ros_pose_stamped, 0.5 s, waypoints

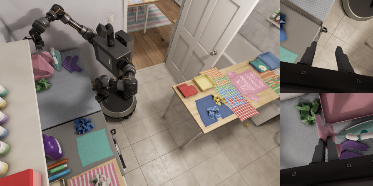R 559 -384 1170, 20 -7 -98, -33 -94 0, 7. L 407 316 1002, 0 0 -100, -100 4 0, 44. Base. Camera 761 973 2238, -45 -34 -83, -71 70 9
right_pose: {position: {x: 0.5591, y: -0.3842, z: 1.1699}, orientation: {x: 0.980, y: -0.167, z: 0.104, w: 0.019}}
right_gripper: {position: 0.0070}
left_pose: {position: {x: 0.4068, y: 0.3165, z: 1.0022}, orientation: {x: 0.694, y: -0.720, z: 0.000, w: 0.000}}
left_gripper: {position: 0.0443}
base: {forward: 0.0000, left: 0.0000, turn_left: 0.000}

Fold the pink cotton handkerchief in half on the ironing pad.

right_pose: {position: {x: 0.5183, y: -0.3220, z: 1.1668}, orientation: {x: 0.981, y: -0.172, z: 0.093, w: 0.017}}
right_gripper: {position: 0.0064}
left_pose: {position: {x: 0.4069, y: 0.3167, z: 1.0021}, orientation: {x: 0.694, y: -0.720, z: 0.000, w: 0.000}}
